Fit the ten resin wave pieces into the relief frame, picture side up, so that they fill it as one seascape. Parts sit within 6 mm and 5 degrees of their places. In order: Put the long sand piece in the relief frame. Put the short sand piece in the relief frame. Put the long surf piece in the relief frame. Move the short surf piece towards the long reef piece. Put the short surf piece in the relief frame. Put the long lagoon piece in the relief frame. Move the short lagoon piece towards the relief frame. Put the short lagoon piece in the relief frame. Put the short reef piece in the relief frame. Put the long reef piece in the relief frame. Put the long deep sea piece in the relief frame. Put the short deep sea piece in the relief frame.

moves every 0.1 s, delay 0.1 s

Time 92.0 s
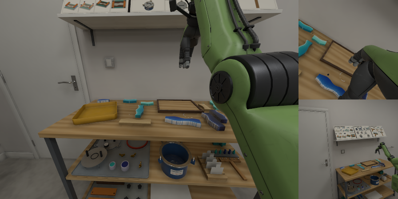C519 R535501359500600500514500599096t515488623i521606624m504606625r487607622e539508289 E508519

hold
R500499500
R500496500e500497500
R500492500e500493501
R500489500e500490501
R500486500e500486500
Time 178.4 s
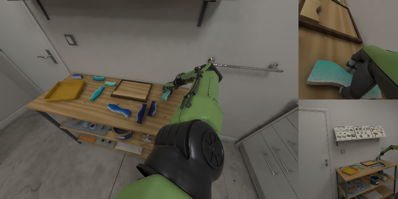C546 R541651414500600500429500570033t515522624i524570626m506571626r490540566e561561341 E443546

Rt502516496i499495498m499492496r500500498
Rt503529490i498489496m499487493r500500497
Rt503532489i498486496m499485494r500500497
Rt503533488i498484495m499482493r500500497
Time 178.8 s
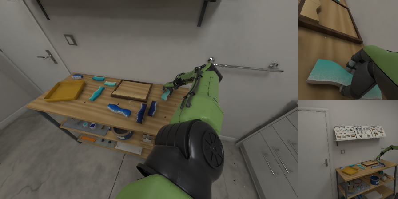C546 R541651414500600500429500570030t515524624i523569625m506570625r490540563e561561341 E443546

Rr500500497
Rr500500497
Rr500501497
hold
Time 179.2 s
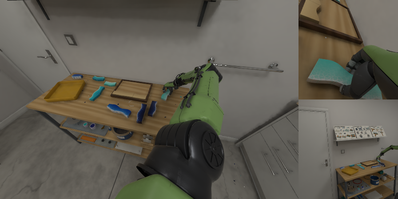C546 R541651414500600500429500570029t515524624i523569625m505569625r490540560e561561341 E443546

Rt502532488r500501498
hold
Rr500501498
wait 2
R500498500
R500492500e499493501
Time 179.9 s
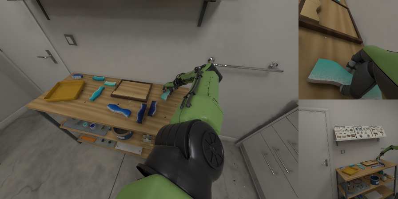C546 R541651414500600500429500570029t515524624i522569625m505569625r490542556e561561341 E443546

R500484500e499484501
R500475499e499477501
R500470499e498475501
R500469499e497474502
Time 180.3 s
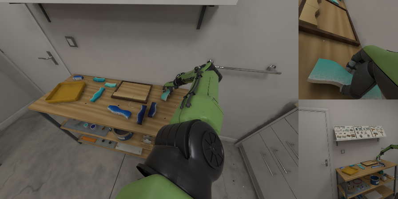C546 R541651414500600500428500570029t515524624i522569625m505570625r490542556e561560341 E443546

R500471499500500499500t501532488r500501500e498475501
R500474498e499476501
R500478498e501477500
R500486498e502484499
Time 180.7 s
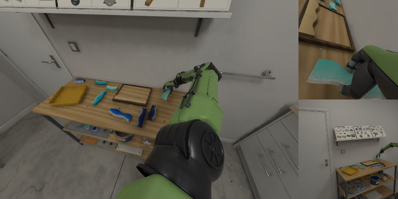C546 R541649414500600499428501569029t514524624i522568625m505570625r490543556e560560341 E443546

hold
hold
hold
hold
